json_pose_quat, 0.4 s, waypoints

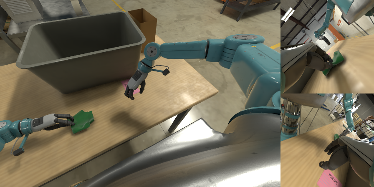R 405 -166 83, -1 0 -100, -18 98 0, 39, tips 16 20 124, 21 73 125, 4 73 125. L 431 174 29, -3 -62 -79, 4 79 -62, 0, tips 15 -40 125, 24 -52 126, 4 -51 125. Head -27 55. Camera 100 -33 564, 51 -26 -82, -45 -89 0
{"right": {"position": [0.405, -0.166, 0.083], "rotation": [0.004, 0.090, -0.996, 0.001], "gripper": 0.039, "thumb": [0.016, 0.020, 0.124], "index": [0.021, 0.073, 0.125], "middle": [0.004, 0.073, 0.125]}, "left": {"position": [0.431, 0.174, 0.029], "rotation": [0.008, -0.021, -0.945, 0.327], "gripper": 0.000, "thumb": [0.015, -0.040, 0.125], "index": [0.024, -0.052, 0.126], "middle": [0.004, -0.051, 0.125]}, "head": [-0.469, 0.960]}

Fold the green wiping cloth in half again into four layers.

{"right": {"gripper": 0.038, "index": [0.021, 0.074, 0.125]}, "left": {"position": [0.432, 0.181, 0.027], "rotation": [0.008, -0.021, -0.945, 0.325], "thumb": [0.018, -0.069, 0.111], "index": [0.019, -0.033, 0.117], "middle": [0.005, -0.042, 0.121]}}
